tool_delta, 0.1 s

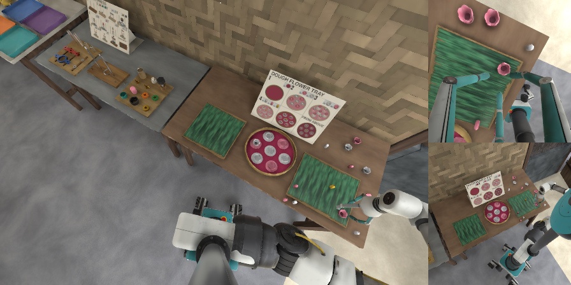R 640 984 66, 0 100 -1, -62 -1 -78, 55, tips 0 -34 199, 30 17 199, -30 17 199. Base. Camera 1078, -1 92 39, 100 1 0

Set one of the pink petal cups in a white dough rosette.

R525503511500500500501t500501500i500500500m499501500 B500500500
